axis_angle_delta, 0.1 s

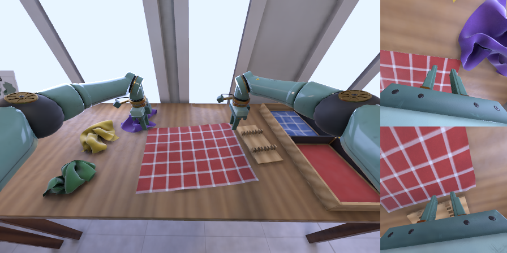R 669 -211 83, 0 0 -100, 100 1 0, 32. L 667 219 81, 0 0 -100, 100 0 0, 32. Base. Head 0 42. Camera 193 1 498, 74 0 -67, 0 -100 0

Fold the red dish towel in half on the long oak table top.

right position: 0.0 0.0 0.0; rotation: 0.81 0.58 -0.01 0.1
left position: 0.0 0.0 0.0; rotation: 0.66 0.75 -0.01 0.1
base: 1.0 -1.2 1.0
head: 0.1 0.0
